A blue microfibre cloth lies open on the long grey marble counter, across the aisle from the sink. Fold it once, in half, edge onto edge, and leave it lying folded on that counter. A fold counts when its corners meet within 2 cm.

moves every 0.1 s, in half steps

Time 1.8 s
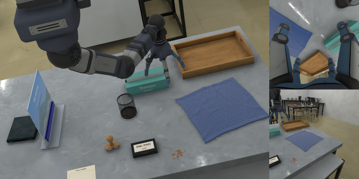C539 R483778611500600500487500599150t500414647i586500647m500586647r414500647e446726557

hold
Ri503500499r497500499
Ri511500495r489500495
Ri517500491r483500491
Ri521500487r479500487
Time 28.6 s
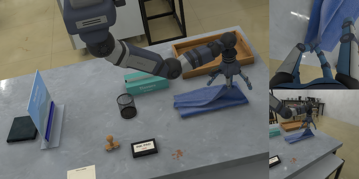C539 R554806600500600500536500593000t500493647i598500642m502508646r411500645e492752579

R516508550502518494500
R515514555504522491500
R517520556508524489500
R515528555508522489500
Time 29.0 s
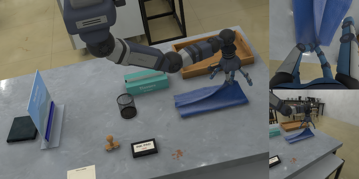C539 R558809612506600503550495586000t500493647i598500642m502508646r411500645e493749585

R514534546508518489500t500533473e498496513
R511536540508514489500
R507538529507510490500
R504538525506504492500
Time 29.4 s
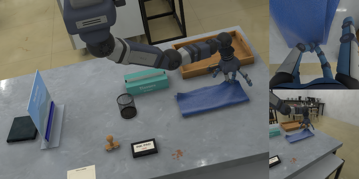C539 R561816620513599506558487580000t500493647i598500642m503509646r411500645e492748588

R505532513505502493500
R503526510
R501514506
hold
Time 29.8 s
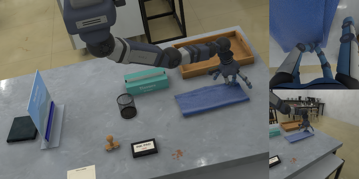C539 R561822624517598508559483579000t500493647i598500642m503509646r411500645e492747589

hold
R500500500
Rt500532474i501500499m497458461r499500500
Rt500521483i505500497m497469475r493500497
Rt500499495i508500494m497495493r486500492
Rt500482499i509500493m497516500r482500489
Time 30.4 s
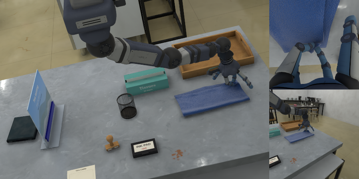C539 R561822623517598509559483579001t500491646i603500639m503508645r405500642e492747589

Rt500480500i511500491m497521501r484500489
Rt500480502i513500489m498523503r487500490
Rt500493501m500510501
Ri506500495m500502500
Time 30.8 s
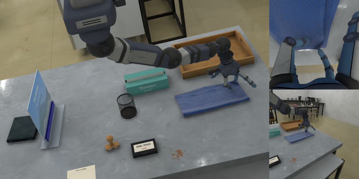C539 R561822623517598509559483579043t500470646i612500632m500529647r387500630e492747589

Rt500502500m500498500
hold
Rt500501500i500500499
hold
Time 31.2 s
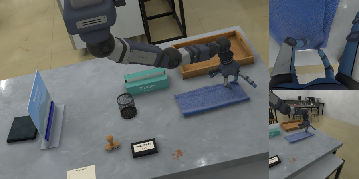C539 R561822623517598509559483579040t500472647i614500629m500528646r386500629e492747589

R500498500
R502484501
R502466501499500502500i500500501
R500456500
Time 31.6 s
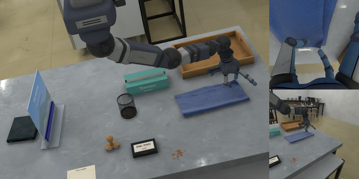C539 R562819624516598508559484579039t500472647i615500629m500528646r386500629e492747589

R500456500501500498500i500500501
R498474499
hold
Ri501500499
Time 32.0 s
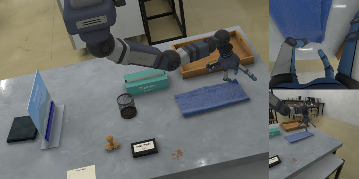C539 R561813624517598509559483579039t500472647i613500630m500528646r386500629e491749588

hold
Rt500501500i501500499r500500501
Rt500504502i490501508m500499502r508500507
Rt500526499i463502522m500500506r541501524
Rt500545491i435503525m499495508r570502527
